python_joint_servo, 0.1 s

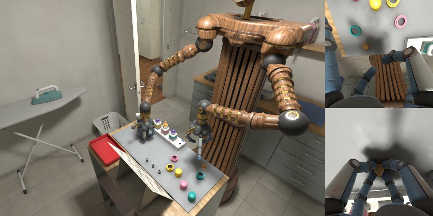R joints 65 55 -109 97 -128 78 3, 591 -313 29, 0 0 -100, -79 -62 0, 25, tips 0 -22 179, 23 0 179, 0 22 179, -22 0 179. L joints 40 79 -115 125 -114 76 42, 478 94 193, 0 0 -100, 66 -75 0, 26, tips 0 22 163, 144 0 160, 0 -23 163, -146 0 157. Torso joints 564. Base. Camera 1236 554 1058, -56 -60 -57, -74 67 2
right.servo_j([1.139, 0.963, -1.910, 1.685, -2.235, 1.362, 0.059])
right.gripper.move(0.025)
right.move_thumb(0.000, -0.022, 0.179)
right.move_index(0.023, 0.000, 0.179)
right.move_middle(0.000, 0.022, 0.179)
right.move_ring(-0.022, 0.000, 0.179)
left.servo_j([0.700, 1.383, -2.010, 2.184, -1.988, 1.331, 0.725])
left.gripper.move(0.026)
left.move_thumb(0.000, 0.022, 0.163)
left.move_index(0.144, 0.000, 0.160)
left.move_middle(0.000, -0.023, 0.163)
left.move_ring(-0.146, 0.000, 0.157)
torso.move(0.564)
base.move(0.000, 0.000, 0.000)

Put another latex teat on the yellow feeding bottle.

right.gripper.move(0.010)
right.move_thumb(0.000, -0.018, 0.177)
right.move_index(0.016, 0.001, 0.176)
right.move_middle(-0.001, 0.016, 0.177)
right.move_ring(-0.014, 0.000, 0.175)
left.move_index(0.147, 0.000, 0.157)
left.move_middle(0.000, -0.023, 0.162)
left.move_ring(-0.146, 0.000, 0.158)
